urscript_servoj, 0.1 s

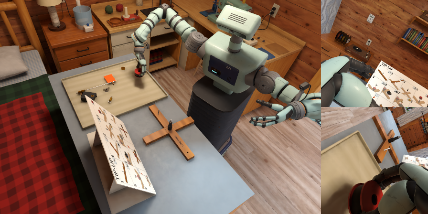R joints 108 121 -104 121 143 -54 -58, 412 -384 94, 27 -10 -96, 32 95 0, 42, tips 13 11 105, 20 66 105, 5 65 105. L joints 20 91 30 109 128 -54 89, 491 311 382, 27 -93 -24, -96 -28 1, 81, tips 13 10 103, 18 -89 104, 3 -89 105. Torso joints 180. Base. Camera 1104 385 913, -52 -43 -74, -69 72 7
servoj([1.8771, 2.1196, -1.8225, 2.1178, 2.4876, -0.9342, -1.0179]) # right
rq_move(122) # right
set_thumb([0.013, 0.011, 0.105]) # right
set_index([0.020, 0.066, 0.105]) # right
set_middle([0.005, 0.065, 0.105]) # right
servoj([0.3486, 1.5802, 0.5208, 1.8964, 2.2287, -0.9502, 1.5494]) # left
rq_move(0) # left
set_thumb([0.013, 0.010, 0.103]) # left
set_index([0.018, -0.089, 0.104]) # left
set_middle([0.003, -0.089, 0.105]) # left
set_torso([0.180])
set_base([0.000, 0.000, 0.0000])

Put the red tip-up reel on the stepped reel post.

servoj([1.8974, 1.9578, -1.7510, 2.0963, 2.4864, -0.9314, -0.9320]) # right
rq_move(169) # right
set_thumb([0.013, 0.026, 0.103]) # right
set_index([0.019, 0.058, 0.105]) # right
set_middle([0.005, 0.056, 0.103]) # right
servoj([0.3477, 1.5792, 0.5234, 1.8965, 2.2294, -0.9520, 1.5496]) # left
set_base([0.000, 0.000, -0.0002])
